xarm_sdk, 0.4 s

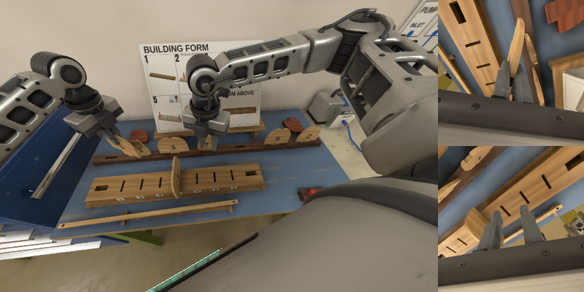R 376 -122 161, 0 1 -100, -70 -72 0, 28. L 516 129 161, 1 1 -100, 67 -75 0, 6. Base. Head -25 52. Camera 109 -32 505, 56 -26 -78, -43 -91 0
right.set_servo_cartesian([375.6, -121.8, 160.8, -179.8, 0.4, -44.1])
right.set_gripper_position(214)
left.set_servo_cartesian([515.8, 129.2, 161.5, 179.9, -0.6, 41.8])
left.set_gripper_position(44)
base.move(0.0, 0.0, 0.0)
head.move(-25.2, 51.5)

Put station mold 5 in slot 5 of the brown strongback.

right.set_servo_cartesian([373.2, -239.8, 152.5, -180.1, 0.2, -69.5])
left.set_servo_cartesian([440.9, 42.7, 192.3, 180.1, 0.4, 14.0])
left.set_gripper_position(1)
base.move(-0.2, 0.1, 0.0)
